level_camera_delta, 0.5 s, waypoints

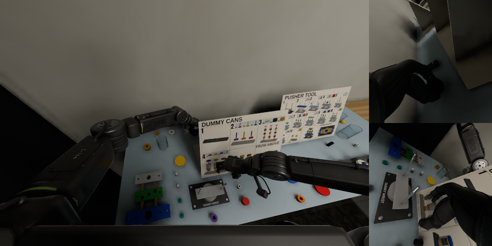R 179 542 171, 0 100 0, -89 0 46, 51, tips 12 7 104, 20 71 105, 5 71 105, -9 33 56, -18 33 50. L 62 601 434, 0 100 0, -92 0 -39, 31, tips 12 -16 104, 20 -60 105, 6 -60 105, -8 -33 50, -18 -33 45. Base. Head 0 50. Camera 653, 0 77 64, 100 0 0

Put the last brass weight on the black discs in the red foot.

R419467517500511500501t500500500i500500500m500500500r500501500l500500500 L417439487495461500485t501485497i499508498m499506498r500500498l500499498
